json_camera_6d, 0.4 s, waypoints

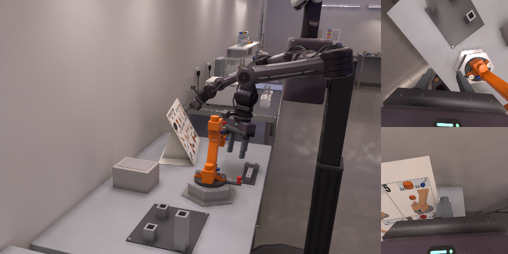R -41 -91 2195, -76 57 31, 18 -28 94, 0. L 167 92 1305, -15 96 22, -53 -27 81, 60. Base. Camera 1525, 4 -96 -29
{"right": {"position": [-0.041, -0.091, 2.195], "rotation": [-0.629, -0.770, -0.110, 0.177, -0.279, 0.944], "gripper": 0.000}, "left": {"position": [0.167, 0.092, 1.305], "rotation": [-0.835, -0.007, -0.550, -0.528, -0.267, 0.806], "gripper": 0.060}, "base": [0.000, 0.000, 0.000]}

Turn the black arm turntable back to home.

{"right": {"position": [-0.042, -0.089, 2.187], "rotation": [-0.630, -0.769, -0.108, 0.177, -0.278, 0.944], "gripper": 0.000}, "left": {"position": [0.167, 0.093, 1.305], "rotation": [-0.835, -0.007, -0.550, -0.528, -0.266, 0.806], "gripper": 0.060}, "base": [0.000, 0.000, 0.000]}
